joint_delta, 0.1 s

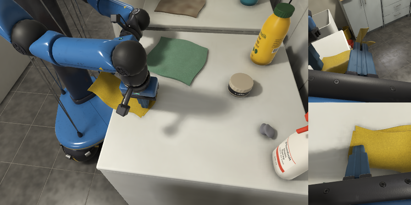R joints -27 39 65 10 -104 -101, 569 78 17, -9 15 -99, -76 -65 -3, 0. L joints 7 -19 116 -104 70 -105, 425 53 67, 48 -86 -18, -81 -36 -45, 2. Torso joints 642. Camera 902 -106 554, -48 31 -82, 60 80 -5

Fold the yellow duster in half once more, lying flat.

R496524456504517471501 L500501500500500500498
